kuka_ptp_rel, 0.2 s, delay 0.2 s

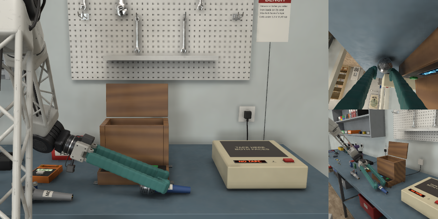R joints -57 16 128 -68 77 -36, 650 223 48, 66 -64 -39, 70 71 0, 50. Torso joints 174. Camera -23 -449 471, 70 69 -18, 70 -71 0

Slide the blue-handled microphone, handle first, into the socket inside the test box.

PTP_REL {A1 0.07, A2 -0.11, A3 0.14, A4 -0.08, A5 -0.30, A6 -0.01}
